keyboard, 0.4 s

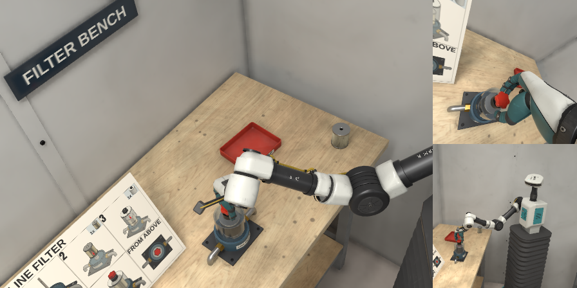R -100 1088 719, 0 100 0, -36 0 93, 44, tips 15 11 124, 24 70 126, 7 71 126, -10 40 66, -21 39 60. Base. Camera 1254, -9 75 65, 99 12 0

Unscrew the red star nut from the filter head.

> r6 q8 x26 thumb 3 41 -10 index -2 -9 -6 middle -1 -7 -7 ring 0 0 -2 little 1 0 -2
